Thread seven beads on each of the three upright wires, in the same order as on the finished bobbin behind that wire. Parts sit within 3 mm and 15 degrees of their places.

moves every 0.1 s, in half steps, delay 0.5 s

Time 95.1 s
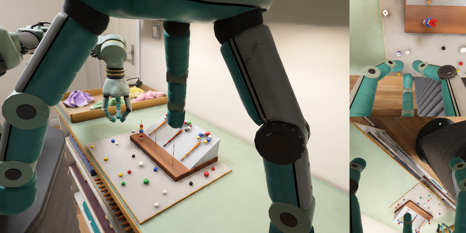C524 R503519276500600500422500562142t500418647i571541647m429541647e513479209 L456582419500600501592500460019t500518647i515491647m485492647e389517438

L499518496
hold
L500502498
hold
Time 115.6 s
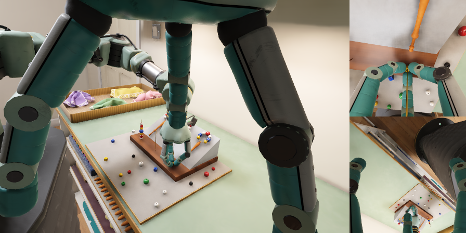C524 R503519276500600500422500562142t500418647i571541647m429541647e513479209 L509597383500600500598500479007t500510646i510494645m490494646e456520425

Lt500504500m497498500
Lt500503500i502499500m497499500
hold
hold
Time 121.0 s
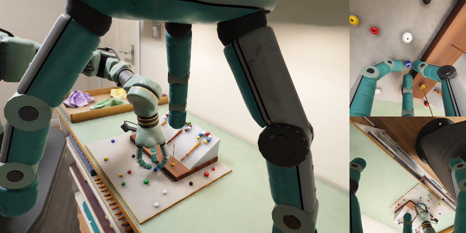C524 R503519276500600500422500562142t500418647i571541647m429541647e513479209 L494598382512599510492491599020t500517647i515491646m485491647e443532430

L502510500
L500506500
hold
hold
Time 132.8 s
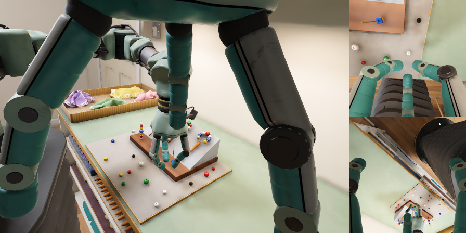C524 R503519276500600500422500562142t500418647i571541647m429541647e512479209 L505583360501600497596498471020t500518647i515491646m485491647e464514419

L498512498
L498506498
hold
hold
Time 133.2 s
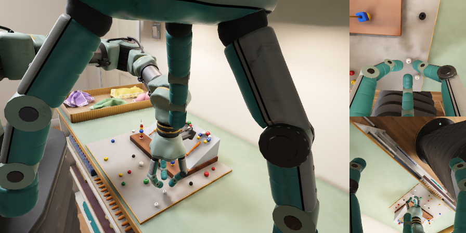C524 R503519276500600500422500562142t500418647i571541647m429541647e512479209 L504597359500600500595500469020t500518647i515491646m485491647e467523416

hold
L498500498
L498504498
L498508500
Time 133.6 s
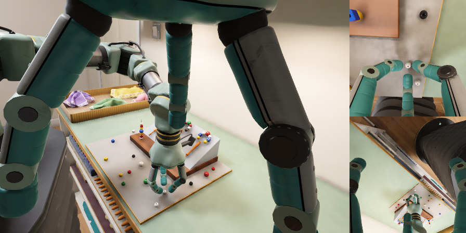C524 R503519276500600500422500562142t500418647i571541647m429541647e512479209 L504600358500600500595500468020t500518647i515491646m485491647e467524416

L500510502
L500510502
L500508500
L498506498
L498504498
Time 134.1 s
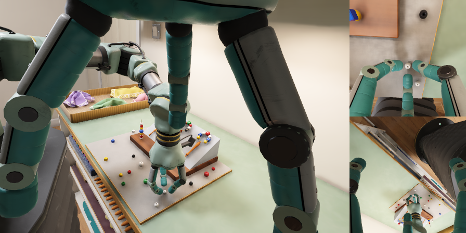C524 R503519276500600500422500562142t500418647i571541647m429541647e512479209 L504601358500600500595500468020t500518647i515491646m485491647e467524415

hold
hold
Lt500495500i496503500m504502500
hold
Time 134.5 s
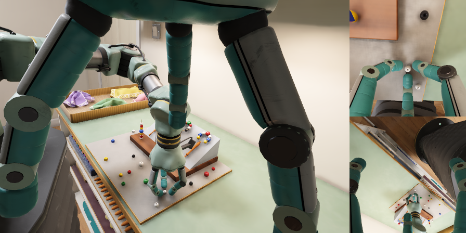C524 R503519276500600500422500562142t500418647i571541647m429541647e512479209 L504603358500600500595500469020t500518647i515491646m485491647e467525415

Lt500494500m504502500
L496500501t500498499i498501499m502501499
Lt500496498i495502498m505503498
Li495502498
hold
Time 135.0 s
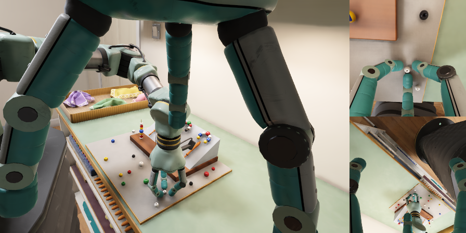C524 R503519276500600500422500562142t500418647i571541647m429541647e512479209 L505603358500600500595500469014t500514647i513493647m487492647e467526415

hold
L498490498i497501499
L498480498
L498462500
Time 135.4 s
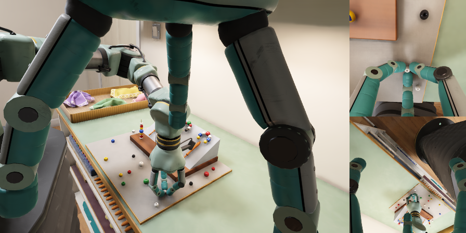C524 R503519276500600500422500562142t500418647i571541647m429541647e512479209 L504603358500600500595500468008t500511646i510494646m489494646e467526415

L499444504
L499422508500498500500i497502498
L500408514500496500500
L500402518500494500500
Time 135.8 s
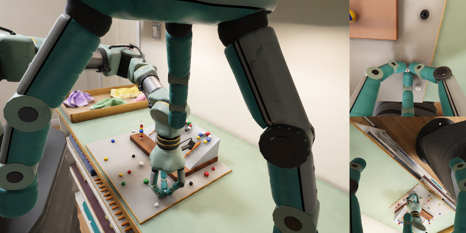C524 R503519276500600500422500562142t500418647i571541647m429541647e512479209 L504602358500600500595500468007t500511646i510494646m490494646e467525415

L501402524500494500500
L502406532500494500500i498501499e478438515
L504414544500494500500
L510434563500494500500
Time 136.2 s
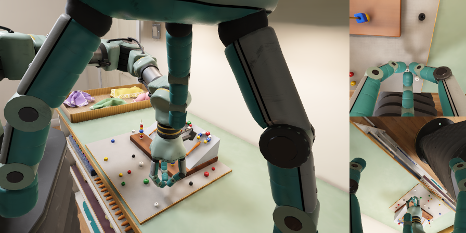C524 R503519276500600500422500562142t500418647i571541647m429541647e512479209 L504592359500600500595500469007t500511646i510495646m490494646e466519417

L512458579500492500500
L513478585
L512490581500494500500
L511504567500494500500
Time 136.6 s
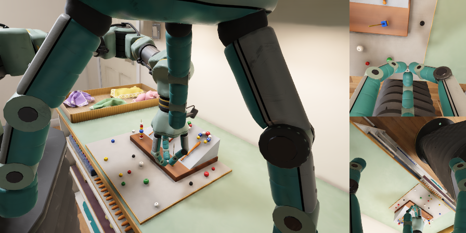C524 R503519276500600500422500562142t500418647i571541647m429541647e512479209 L505579363500600500596500472007t500511646i510495646m490494646e464511419

L509514551502494500500
L506516530
L502512514
L500508502
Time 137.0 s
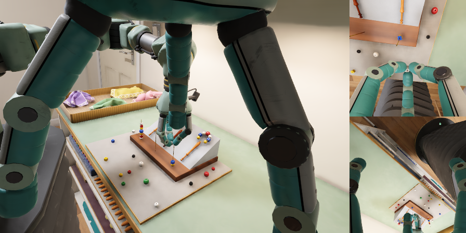C524 R503519276500600500422500562142t500418647i571541647m429541647e513479209 L507572375500600500597500476007t500511646i510495646m490494646e457506423

L498506498
hold
Lm504501498
hold
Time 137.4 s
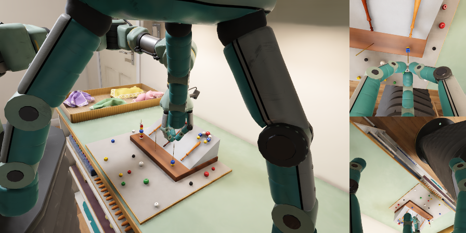C524 R503519276500600500422500562142t500418647i571541647m429541647e513479209 L509574384500600500598500478007t500511646i510495646m490494646e453507426

hold
L499498496i497501499
L501498496m503502499
L501500496
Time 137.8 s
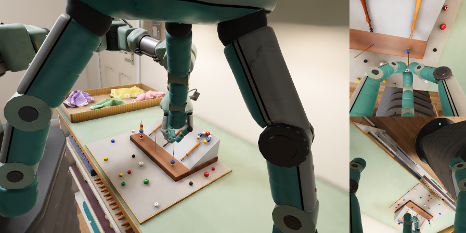C524 R503519276500600500422500562142t500418647i571541647m429541647e513479209 L509575384500600500598500479007t500511646i510495646m490494646e453507426

L502502498
L500504498m503502498
L500506498
L498508496
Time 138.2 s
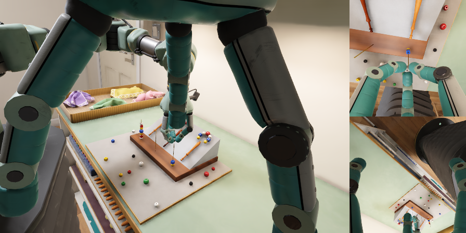C524 R503519276500600500422500562142t500418647i571541647m429541647e513479209 L509575383500600500598500479007t500511646i510495646m490494646e453507426

L498508496
L498512498
L498516498
L496524501
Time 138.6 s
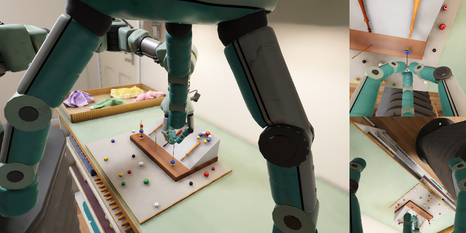C524 R503519276500600500422500562142t500418647i571541647m429541647e513479209 L509576383500600500598500479007t500511646i510495646m490494646e454508425

L498530500
L498534500
L498538500
L498542500
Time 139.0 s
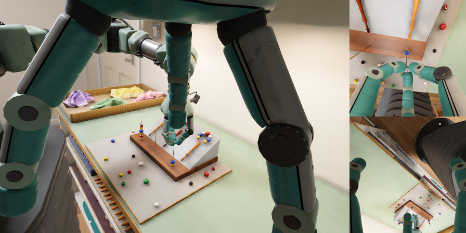C524 R503519276500600500422500562142t500418647i571541647m429541647e513479209 L509578383500600500598500479007t500511646i510495646m490495646e454508425

L498542500m501500500
L498538500
L498530500
L498522500
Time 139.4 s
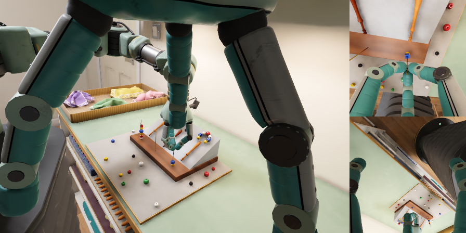C524 R503519276500600500422500562142t500418647i571541647m429541647e513479209 L509583383500600500598500479004t500510645i509495646m492496645e454511425

L500516498
hold
L500504498
hold
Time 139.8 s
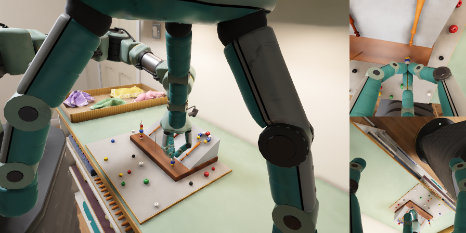C524 R503519276500600500422500562142t500418647i571541647m429541647e513479209 L509590383500600500598500479002t500509645i508496645m492496645e455515425

hold
hold
hold
Lt500502500i501499500m499499500
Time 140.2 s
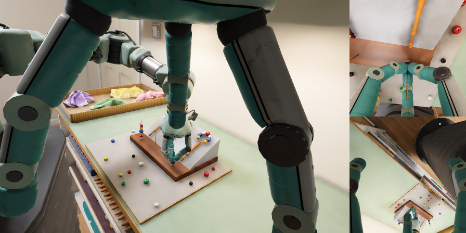C524 R503519276500600500422500562142t500418647i571541647m429541647e513479209 L509592383500600500598500479002t500509645i508495645m492495645e455517425

Lt500503500i503498500m497498500
Lt500505500i504498500m496498500
Lt500506501i507496501m493496501
Lt500506501i508496502m492496502
Lt500505502
Lt500503501i503499501
Lt500502501m499499501
hold
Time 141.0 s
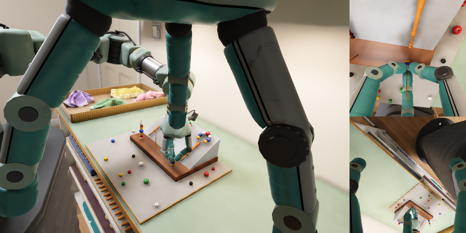C524 R503519276500600500422500562142t500418647i571541647m429541647e513479209 L510593383500600500598500479007t500512645i509494645m491494644e455517425

Lt500501500
hold
hold
L498492498
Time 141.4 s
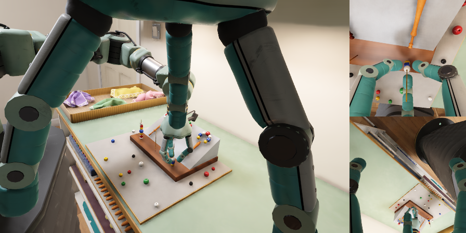C524 R503519276500600500422500562142t500418647i571541647m429541647e513479209 L510593383500600500598500479022t500518647i517491646m483490646e455518425

L498484498
L498470498
L500456498
L500438500500502500500
L502424498500508500500
L506412497500520502500
L515408494500530502500
L544430484500538502500
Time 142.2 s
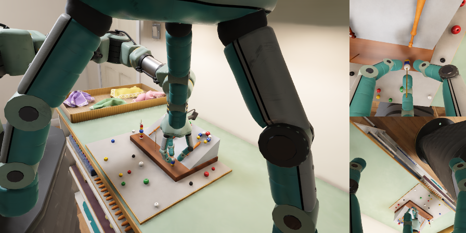C524 R503519276500600500422500562142t500418647i571541647m429541647e513479209 L510591383500600500598500479023t500519647i517491646m483490647e455517425

L576462476502542502500
L597488472502542502500
L605500471502542502500
L601516473502542500500
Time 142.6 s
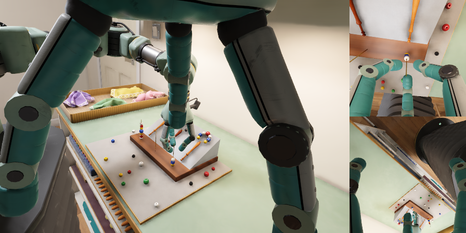C524 R503519276500600500422500562142t500418647i571541647m429541647e513479209 L510581383500600500597500475023t500519647i517491646m483490647e455510425

L592536476502542500500
L565564486502542500500
L538586495502542500500
L516592502502542500500
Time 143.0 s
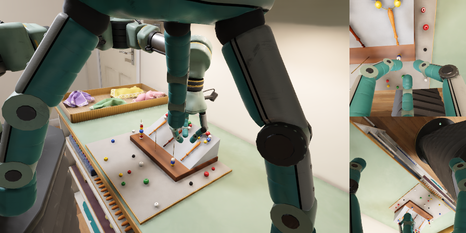C524 R503519276500600500422500562142t500418647i571541647m429541647e513479209 L520573380499600501589501454023t500519647i517491646m483490647e463504419

L503588506502540500500
L497574508500530500500
L495560509
L495540507
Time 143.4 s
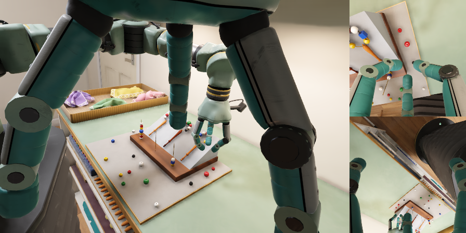C524 R503519276500600500422500562142t500418647i571541647m429541647e513479209 L536579376498600502574503433023t500519647i517491646m483490647e476509406

L495526507500502498500
L497514504
hold
hold
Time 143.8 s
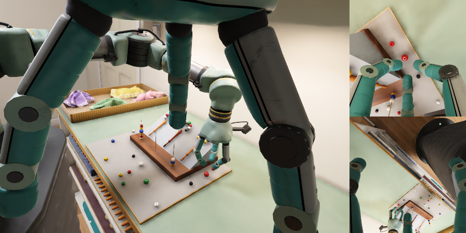C524 R503519276500600500422500562142t500418647i571541647m429541647e513479209 L538593377498600503558504419023t500519647i517491646m483490647e477516405

hold
hold
L496502501
L496506502
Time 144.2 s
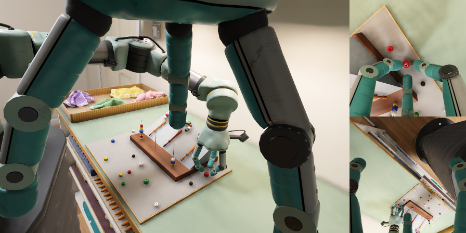C524 R503519276500600500422500562142t500418647i571541647m429541647e513479209 L537598378499600503557503418023t500519647i517491646m483490647e477518406

L496510502
L498512502
L498514502
L496514501
L496512501
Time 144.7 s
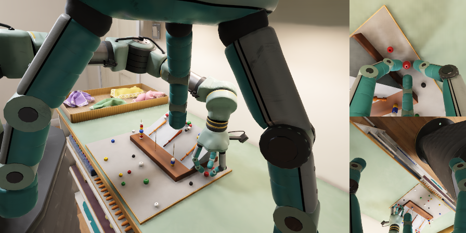C524 R503519276500600500422500562142t500418647i571541647m429541647e513479209 L537599378499600503557503418023t500519647i517491646m483490647e477519406

L496508501
L498504500
hold
hold
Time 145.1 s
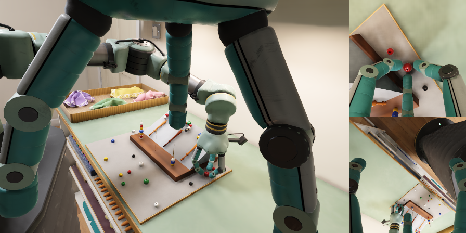C524 R503519276500600500422500562142t500418647i571541647m429541647e513479209 L537601379499600503557503418023t500519647i517491646m483490647e477520406

Lt500496500i497502500m504503500
Lt500495500i496502500
Li496502500m505503500
Lt500498499i497501499m503502498
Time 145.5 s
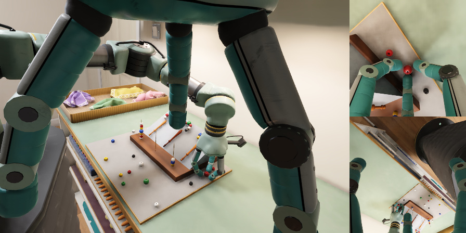C524 R503519276500600500422500562142t500418647i571541647m429541647e513479209 L537603379499600503557503418023t500519646i517491646m483490647e477522406

Lt500497499i496502498m505503498
Li496502498
Lt500497499
hold
hold
